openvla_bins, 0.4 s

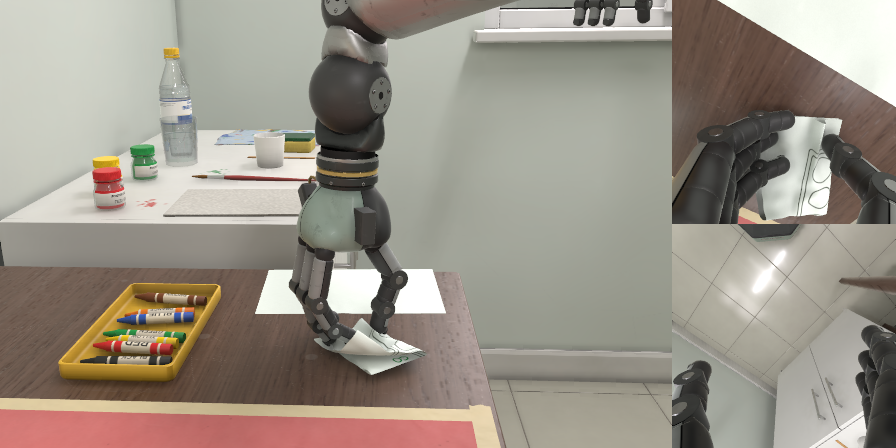R 425 -315 1041, 2 96 29, -76 21 -62, 126, tips 0 -75 145, 23 74 147, 0 74 147, -23 74 147. L 5 102 710, -3 96 27, 92 -7 38, 38, tips 0 43 145, 23 -1 141, 0 -13 150, -23 0 142. Camera 1088, -1 -96 -29

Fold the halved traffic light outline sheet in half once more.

128 128 128 128 128 128 255 128 128 128 128 128 128 128 128 128 128 128 128 128 123 127 128 128 128 61 128 128 128 128 128 128 128 128 128 128 128 128
